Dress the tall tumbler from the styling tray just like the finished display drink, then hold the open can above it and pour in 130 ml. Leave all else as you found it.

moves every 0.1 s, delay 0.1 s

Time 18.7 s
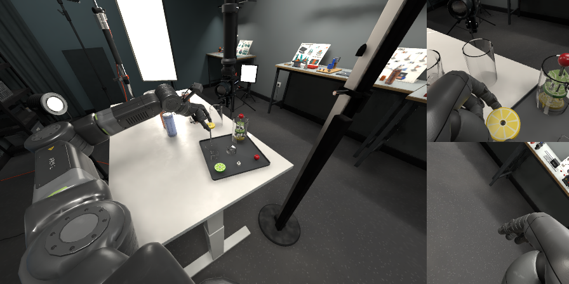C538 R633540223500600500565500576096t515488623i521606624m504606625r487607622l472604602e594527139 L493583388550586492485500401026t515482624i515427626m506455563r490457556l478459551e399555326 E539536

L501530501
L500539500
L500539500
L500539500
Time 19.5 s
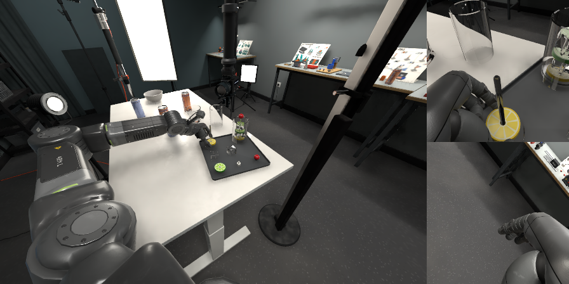C538 R633540223500600500565500576096t515488623i521606624m504606625r487607622l472604602e595527139 L493607388550586492485500401026t515482624i515427626m506455563r490457556l478459551e398557325 E539536

L501501500
hold
hold
hold
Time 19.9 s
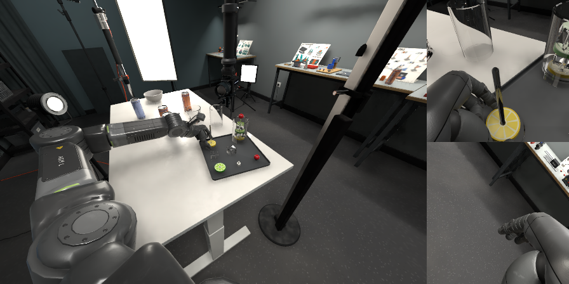C538 R633540223500600500565500576096t515488623i521606624m504606625r487607622l472604602e595527139 L493609388550586492485500401026t515482624i515427626m506455563r490457556l478459551e399557326 E539536

Lt502483497i501516496
hold
hold
L501499501
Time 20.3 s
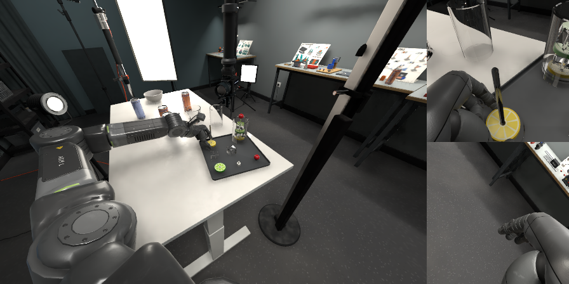C538 R633540223500600500565500576096t515488623i521606624m504606625r487607622l472604602e594527139 L493609388550586492485500401026t516482624i514428625m506455563r490457556l478459551e399557326 E539536

hold
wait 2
Lt500491499i501508499
Lt500499500i500501500
Lt500501500i500499500
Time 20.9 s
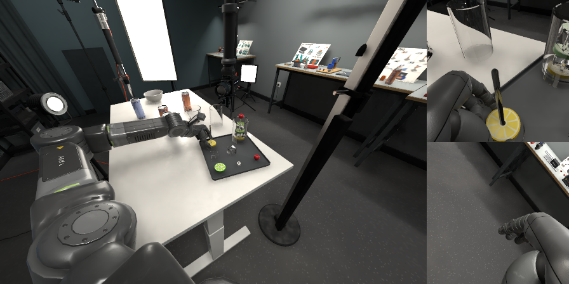C538 R633540223500600500565500576096t515488623i521606624m504606625r487607622l472604602e594527139 L493609388550586492485500401026t516483625i514427625m506455563r490457556l478459551e399557326 E539536

Lt500502500i500499500
Lt500502500i500498500
Lt500502500i500498500
Lt500503500i500497500
Lt500501500i501496500m500501505r500500503l500501501
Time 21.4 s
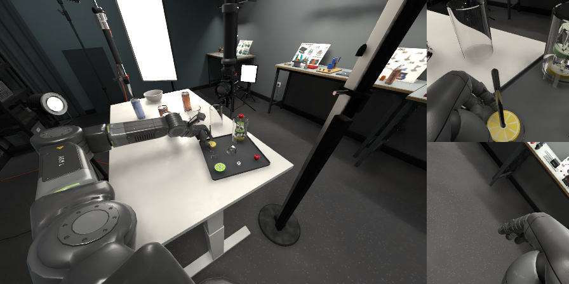C538 R633540223500600500565500576096t515488623i521606624m504606625r487607622l472604602e594527139 L493609388550586492485500401031t516486625i514425625m506455563r490457556l478459551e399557326 E539536

Lt499500500m500501506r500501504l501502505
Lt499499500m500500506r500502507l500501504
Lm500500506r500501504l500501503
Lm500500505r500500503l500500502
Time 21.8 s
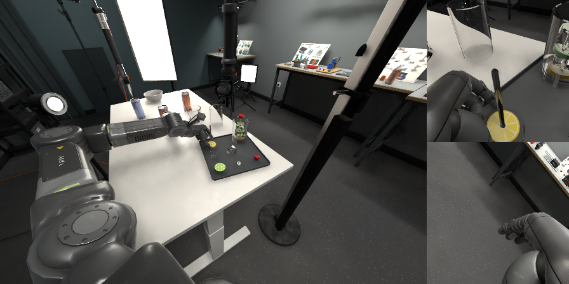C538 R633540223500600500565500576096t515488623i521606624m504606625r487607622l472604602e594527139 L493609388550586492485500401033t516487625i515421626m506456568r490459560l478460555e399557326 E539536

Lm500500504r500500502
Lm500500502l501500502
Lr500500502
L499497500t500501500i500499500r500500502l500500502
L492486501l500500502
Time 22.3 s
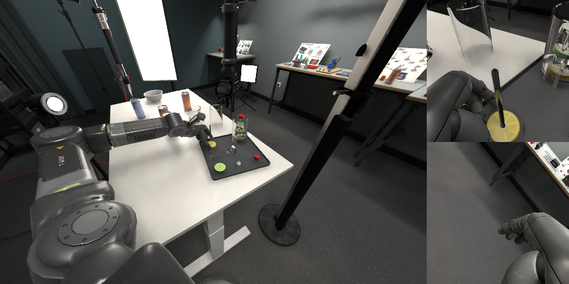C538 R633540223500600500565500576096t515488623i521606624m504606625r487607622l472604602e594527139 L493609388550586492485500401033t515486625i515421626m506456574r490459564l479461558e399557326 E539536

L484474500t500497500i500503500r500501501
L478472488500496500500t500495500i501505500
L478478474500492501500t500498500i500502500e478490474
L485483464500489501500t500496499i500504499e481493475
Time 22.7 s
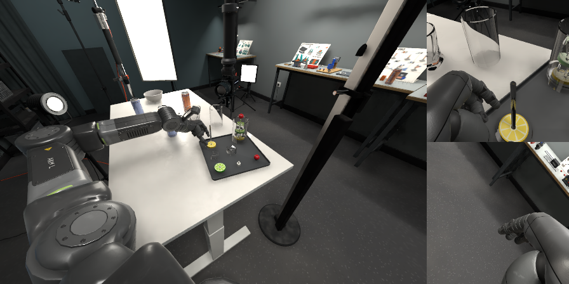C538 R633540223500600500565500576096t515488623i521606624m504606625r487607622l472604602e594527139 L487601387550586493487500401030t515484625i515423626m506456574r490460566l478461560e395554321 E539536

L495486460500488500500t499500500i500499500
L509487458500487500500i500499500
L519489461500488501500
L517492476500493501500
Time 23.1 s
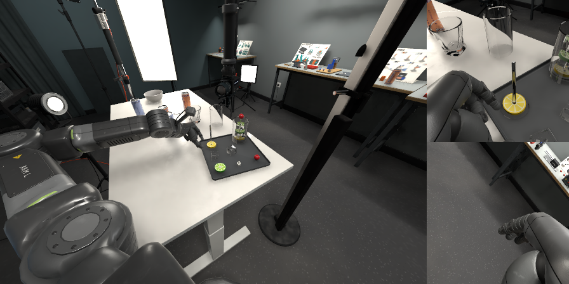C538 R633540223500600500565500576096t515488623i521606624m504606625r487607622l472604602e595527139 L484595371550587502504500400028t515483625i515424625m506456574r490460566l478461560e389552314 E539536

hold
L502500500
hold
hold
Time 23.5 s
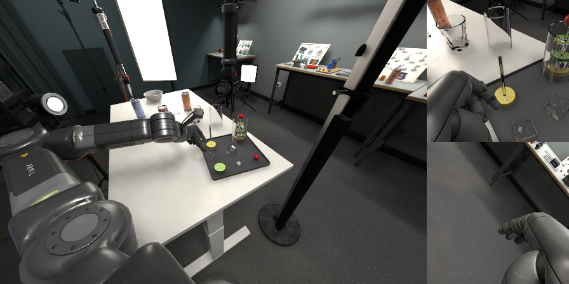C538 R633540223500600500565500576096t515488623i521606624m504606625r487607622l472604602e594527139 L488593365549587505510500400029t515483625i515423625m506456574r490460566l478461560e390553316 E539536

L510517503499502499500
L519532505499504499500
L521536505
L517527503500502500500
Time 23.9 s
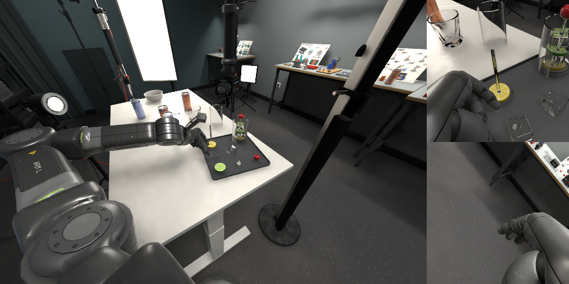C538 R633540223500600500565500576096t515488623i521606624m504606625r487607622l472604602e595527140 L491599366550587503507499400029t515483625i515423625m506456574r490460566l478461560e393554319 E539536

L511518501
L507511500
L503505500
hold
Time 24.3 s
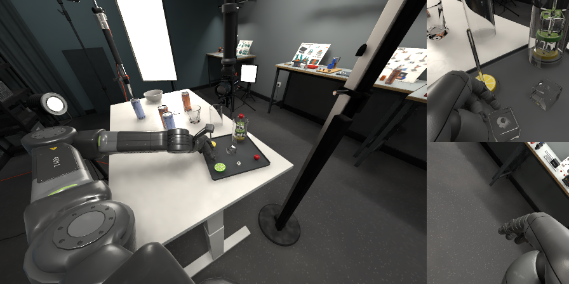C538 R633540223500600500565500576096t515488623i521606624m504606625r487607622l472604602e594527139 L496608366550587502505499400029t515483625i515423625m506456574r490460566l478461560e397556324 E539536

hold
Lt501496500i500503500
Lt501494500i500505500
Lt500494500
Lt500495500i500505500
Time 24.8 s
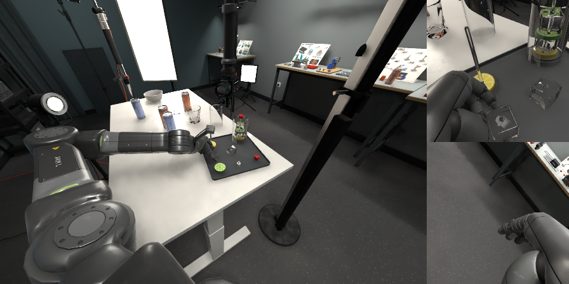C538 R633540223500600500565500576096t515488623i521606624m504606625r487607622l472604602e594527139 L497608366550587502505499400023t515479625i515427625m506456574r490460566l478461560e397556324 E539536

Lt500495500i500505500
Lt500495500i500505500
Lt500495499i500505499
Lt501486496i502513496m500500497r500500498l501500498
Lt502478493i503521493r500500497
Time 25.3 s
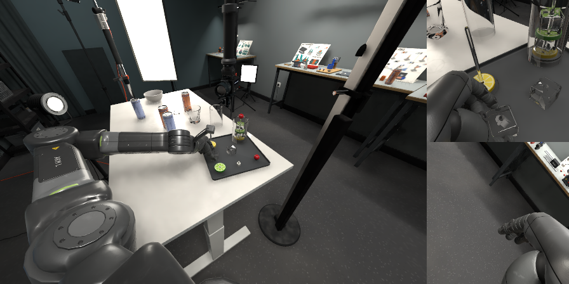C538 R633540223500600500565500576096t515488623i521606624m504606625r487607622l472604602e594527139 L497608366550587502505499400018t515476625i515430626m506456574r490460566l479461560e397556324 E539536

Lt502477493i503522494m500500497r500500497l501500497
Lt502477493i503522494m500500497r500500497
Lm500500497r500500497l500500497
Lm500500497r500500497
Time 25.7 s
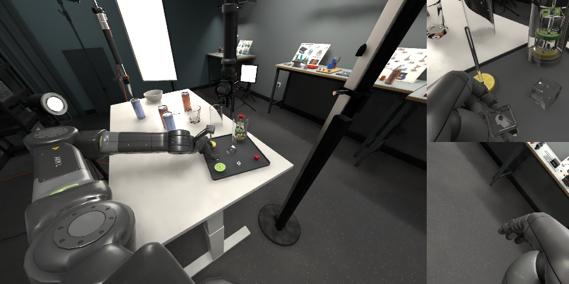C538 R633540223500600500565500576096t515488623i521606624m504606625r487607622l472604602e594527139 L497608366550587502505499400016t515474624i516430625m506456569r490460562l479461556e397556324 E539536

Lm500500497r500500497l500500498
Lm500500497r500500497l500499498
hold
L500498501m500500497r500499498l500499498
L500494501
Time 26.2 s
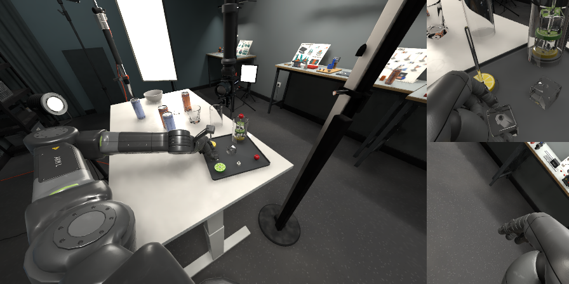C538 R633540223500600500565500576096t515488623i521606624m504606625r487607622l472604602e594527139 L497608366550587502505499400016t515474624i516430625m506456565r491460558l479460553e397556324 E539536

L500486501
L499477502t503478493i502523493m500499499r499499499l500499499
L493470507500502500500
L483466515500505500500
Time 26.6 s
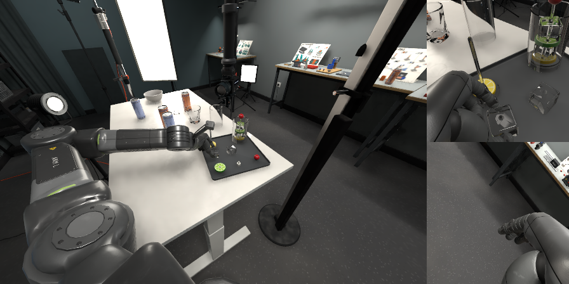C538 R633540223500600500565500576096t515488623i521606624m504606625r487607622l472604602e594527139 L496603366550587502505499400016t515474624i516430625m506456563r490459557l478459552e397556324 E539536

L475465522500507500500r500498499
L472465525500507500500
L474466525500507500500
L477467526500507500500
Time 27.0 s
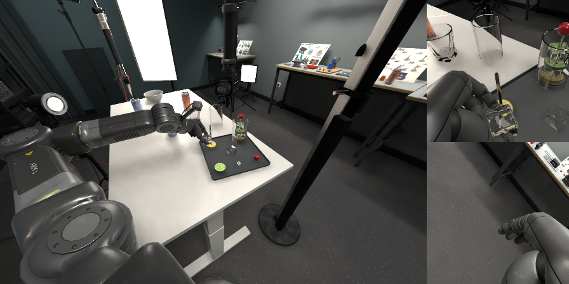C538 R633540223500600500565500576096t515488623i521606624m504606625r487607622l472604602e595527139 L488589374550587498497499400016t516474624i515430625m506455563r490457556l478458551e391553317 E539536

L486469530500508500500
L499471535501508500500
L507479530501506500500
L507490516500503500500
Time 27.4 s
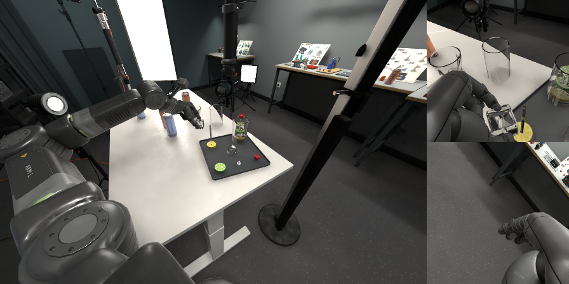C538 R633540223500600500565500576096t515488623i521606624m504606625r487607622l472604602e595527139 L482576386550586493487500401016t516474624i515430625m506455563r490457556l478458551e393553319 E539536

hold
hold
hold
L513502498
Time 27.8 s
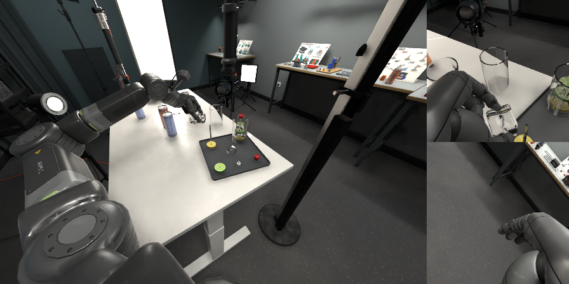C538 R633540223500600500565500576096t515488623i521606624m504606625r487607622l472604602e594527139 L484574389550586492484500401016t516474624i515430625m506455563r490457556l478458551e395554322 E539536

L525504496
L527505495
L519503496
L509504498
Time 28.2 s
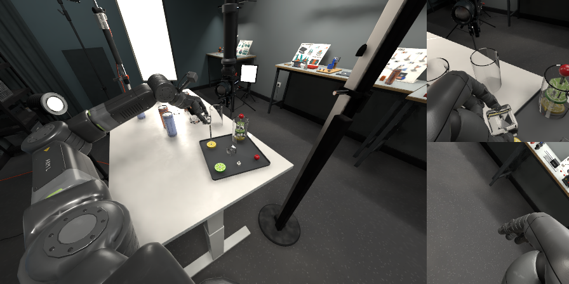C538 R633540223500600500565500576096t515488623i521606624m504606625r487607622l472604602e594527139 L491575388550586492484500401016t516474624i515430625m506455563r490457556l478458551e399555326 E539536

L503505500
L500508500
L500508500
L500506500
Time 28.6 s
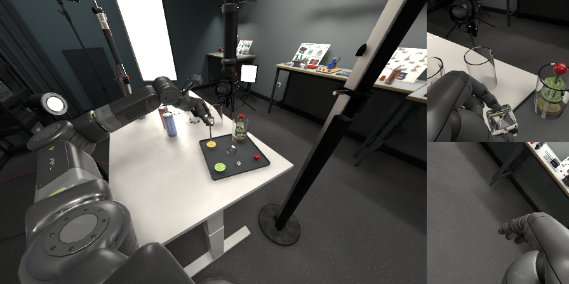C538 R633540223500600500565500576096t515488623i521606624m504606625r487607622l472604602e595527139 L493577387550586492484500401016t516474624i515430625m506455563r490457556l478458551e399555326 E539536

hold
hold
hold
L501514501t501478494
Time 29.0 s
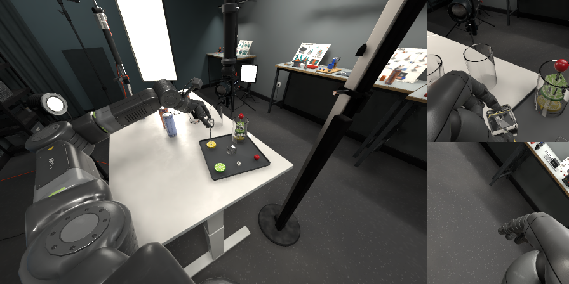C538 R633540223500600500565500576096t515488623i521606624m504606625r487607622l472604602e594527139 L493579387550586492484500401016t516474624i515430625m506455563r490457556l478458551e399555326 E539536

L501530501
L501540500
L500538500
L500538500
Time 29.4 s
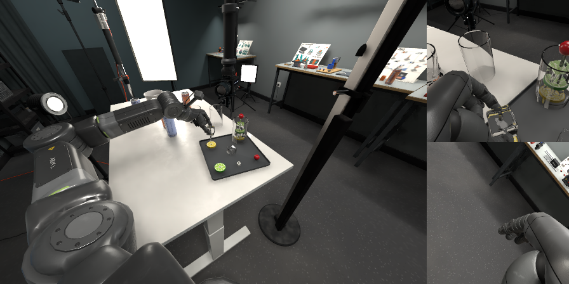C538 R633540223500600500565500576096t515488623i521606624m504606625r487607622l472604602e594527139 L493591387550586492484500401017t515475624i515431625m506455563r490457556l478458551e398555325 E539536

L501535501
L501526501
L500514500
L500506500
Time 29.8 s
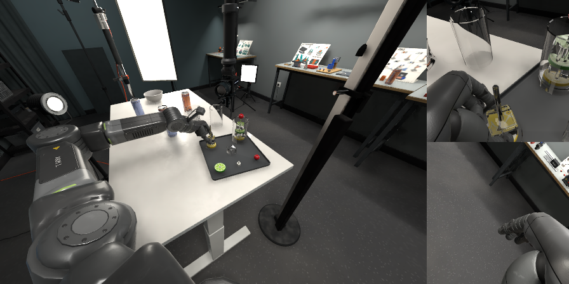C538 R633540223500600500565500576096t515488623i521606624m504606625r487607622l472604602e594527139 L493603387550586492484500401017t515475624i515431625m506455563r490457556l478458551e398556325 E539536

hold
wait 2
Lt501488497i501512497
Lt501500500i500501500
Lt500501500i500499500
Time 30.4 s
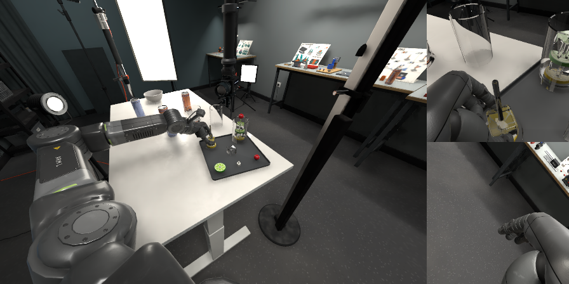C538 R633540223500600500565500576096t515488623i521606624m504606625r487607622l472604602e594527139 L493604387550586492484500401017t515475624i515431625m506455563r490457556l478458551e398557325 E539536

Lt500501500i501498500
Lt500501500
Lt500502500i500498500
Lt500504500i500497500
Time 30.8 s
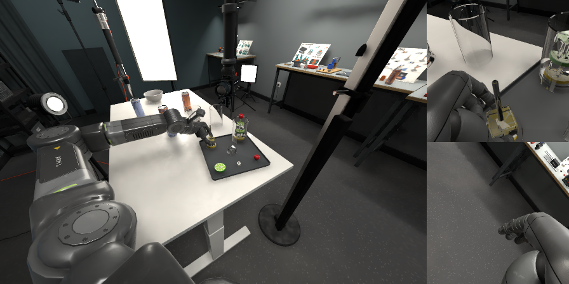C538 R633540223500600500565500576096t515488623i521606624m504606625r487607622l472604602e594527139 L493604387550586492484500401021t515477625i515428625m506455563r490457556l478458551e398557325 E539536

Lt500504500m500500501r500500501l500500501
Li500499500m500501505r500502504l501502503
Lt500501500m500501506r500501503l501502505
Lm500500506r500502506l500501504
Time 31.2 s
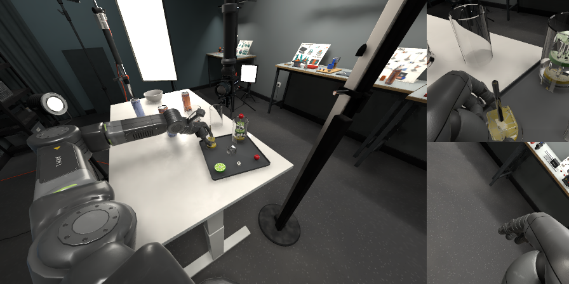C538 R633540223500600500565500576096t515488623i521606624m504606625r487607622l472604602e594527139 L493604387550586492484500401026t515481625i515425625m506456564r490458557l478459552e398557325 E539536

Lm500500506l500500502
Lm500500505r500500504l500500502
Lr500500502
Lm500500502r500500502l500500502
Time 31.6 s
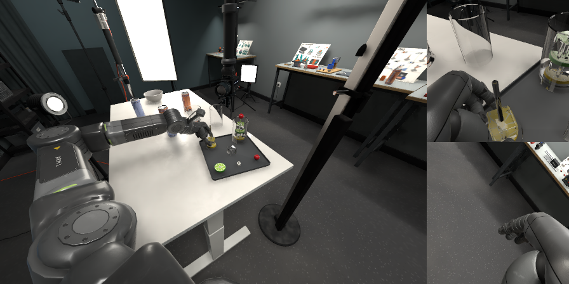C538 R633540223500600500565500576096t515488623i521606624m504606625r487607622l472604602e594527139 L493604387550586492484500401025t515481625i515425625m506456572r490460563l478460556e398557325 E539536

L499497500t501501500i500499500r500500502
L491484501l500500501
L482472499500501500500t500502500i500498500l501500501
L473473486500506500500t500506500i500493500
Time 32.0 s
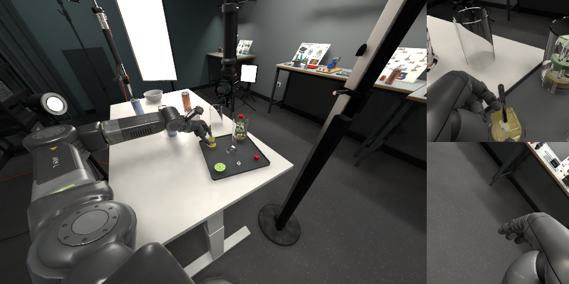C538 R633540223500600500565500576096t515488623i521606624m504606625r487607622l472604602e594527139 L491600388550586492484500401026t515482625i515425625m506456574r490460566l478460559e397556324 E539536

L471483470500510500500
L478492458500513500500i500496500l500501501
L491497453500514501500
L506499451500515501500t500501500
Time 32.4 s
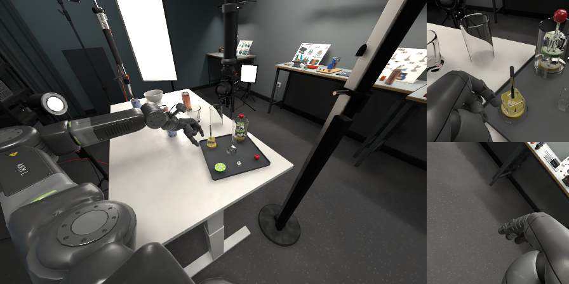C538 R633540223500600500565500576096t515488623i521606624m504606625r487607622l472604602e595527139 L481594375548587486471501404035t515487625i515418625m506456574r490459566l479461560e389549313 E539536

L520499454499514500500
L535500462499514500500
L542500471500514500500
L530500485500509500500
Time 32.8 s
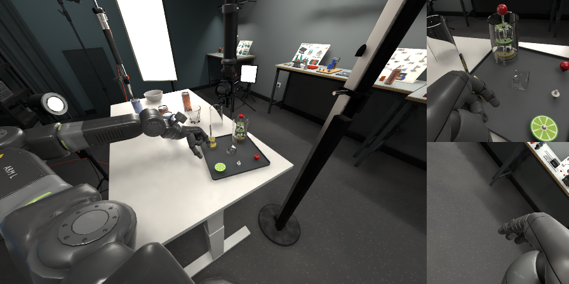C538 R633540223500600500565500576096t515488623i521606624m504606625r487607622l472604602e595527140 L489594357544587477453501412036t515488625i515418625m506456574r490459566l479461560e386547309 E539536

hold
L501500500
hold
hold
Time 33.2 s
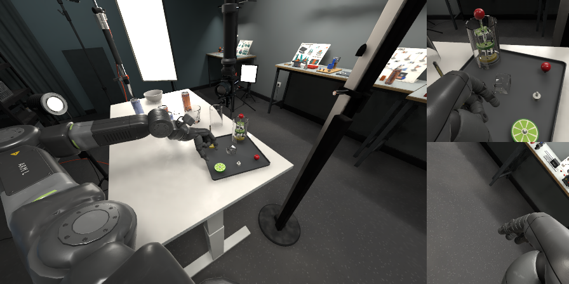C538 R633540223500600500565500576096t515488623i521606624m504606625r487607622l472604602e594527139 L494594354543587475448501415036t515488625i515418625m506456574r490459566l479461560e389549314 E539536

L501500501
L503503500
L510517497499500500500
L516532493
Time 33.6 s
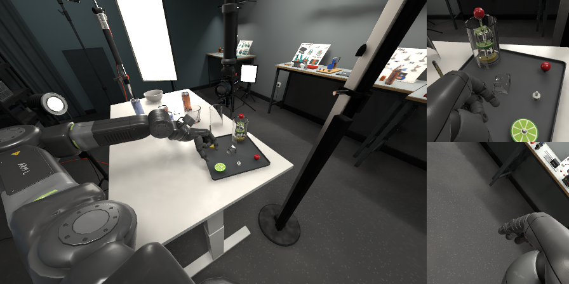C538 R633540223500600500565500576096t515488623i521606624m504606625r487607622l472604602e595527139 L495595354543587475448501415036t515488625i515418625m506456574r490459566l479461560e389549314 E539536

L518534492
L515527493
L510517495500500500500
L506511497
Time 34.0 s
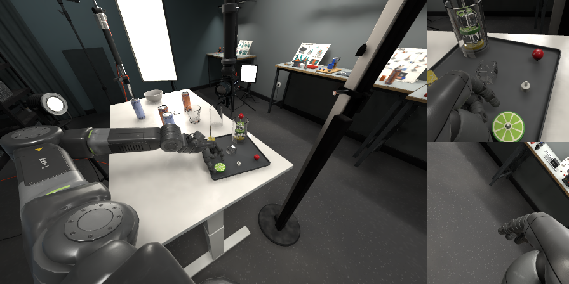C538 R633540223500600500565500576096t515488623i521606624m504606625r487607622l472604602e594527139 L501607351543587474448500415036t515488625i515418625m506456574r490459566l479461560e393553319 E539536

L503505499
L501502500
hold
Lt500497500i500503500
Lt500495500i500505500
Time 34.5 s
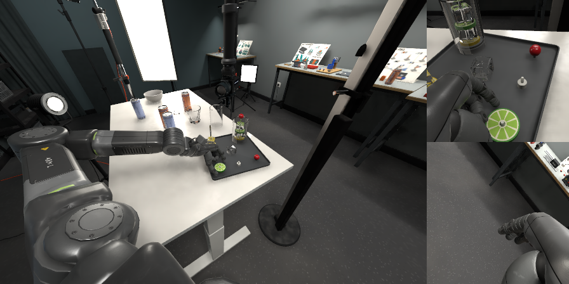C538 R633540223500600500565500576096t515488623i521606624m504606625r487607622l472604602e594527139 L502609350543587474448500415036t515488625i515418625m506456574r490459566l479461560e394554321 E539536

Li500505500
Lt500496500i500505500
Lt500496500i500505500
Lt500501500i500505500
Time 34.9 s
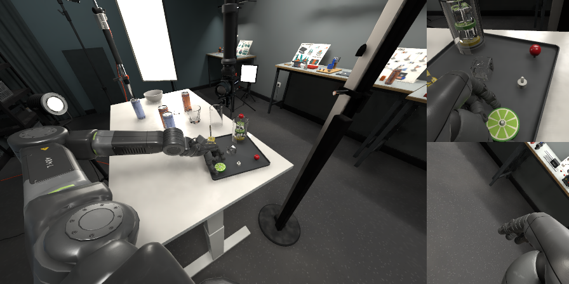C538 R633540223500600500565500576096t515488623i521606624m504606625r487607622l472604602e594527139 L502609350543587474448500415029t515484625i515424625m506456574r490459566l479461560e394554321 E539536

Li500502500
Lt500494499i500505499m500500499l500500499
Lt501485498i501510498m500500497r500500497l501500497
Lt501481497i501514497
Lt501483497i502515497m500500497r500500497l501499497
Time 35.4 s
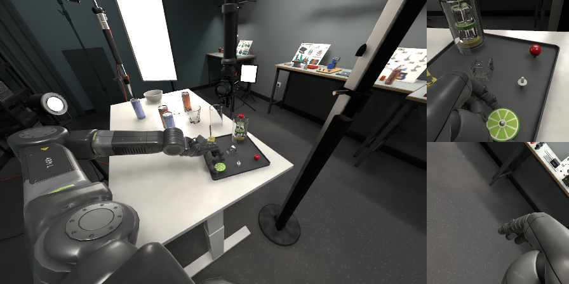C538 R633540223500600500565500576096t515488623i521606624m504606625r487607622l472604602e594527139 L502609350543587474448500415026t515483625i515427625m507456573r490460565l479461559e394554321 E539536

Lt501483497i502516497m500500497r500500497l501500497
Lm500500497l500500498
Lm500500497r500500497l500500498
hold
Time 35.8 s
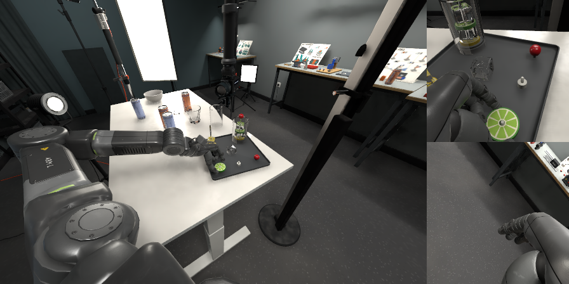C538 R633540223500600500565500576096t515488623i521606624m504606625r487607622l472604602e595527139 L502609350543587474448500415025t515482625i515428626m507456569r490460561l479461555e394554321 E539536

Lm500500497r500500497l500499498
L500498501
L500494501m500500497r499499498l500499498
L500486502
L499477503
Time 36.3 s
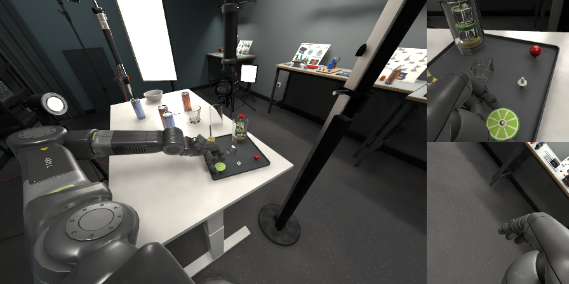C538 R633540223500600500565500576096t515488623i521606624m504606625r487607622l472604602e594527139 L502609350543587474448500415025t515482625i515428626m507456565r490460558l479460552e394553321 E539536

L493473510500497500500m500499498r500499499l500499499
L483473522500493500500
L476475531500490500500e491496488
L473476535500490500500r500498499
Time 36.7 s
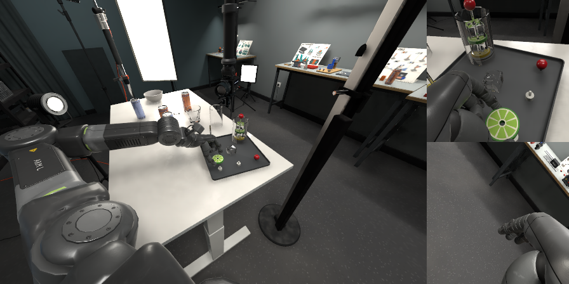C538 R633540223500600500565500576096t515488623i521606624m504606625r487607622l472604602e594527139 L499599354544587476452500412025t515482625i515428626m507455563r490458557l478459551e392551318 E539536

L472476535499490500500
L471477536499489501500
L475476536500489500500
L479477537501489500500
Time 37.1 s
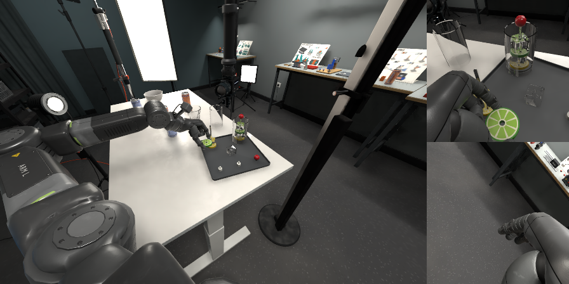C538 R633540223500600500565500576096t515488623i521606624m504606625r487607622l472604602e595528139 L488589369547586482465499406025t515482625i515428626m507455562r490457556l478458551e389550314 E539536

L488478539500489500500
L499479543500489500500
L506484535500491500500
L506492519
